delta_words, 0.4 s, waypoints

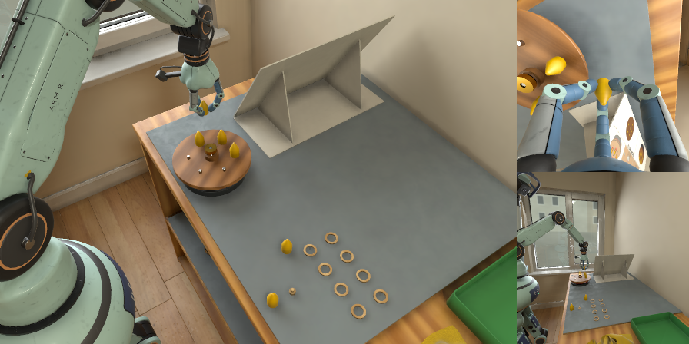R -149 726 843, 0 100 1, 34 -1 94, 17, tips 0 -17 145, 15 9 146, -14 7 146. Base. Camera 844, -1 76 65, 100 1 0

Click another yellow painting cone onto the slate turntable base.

R right 6 up 27 near 92 tipnear 1 close 15t500521487i471483479m530485478 B500500500
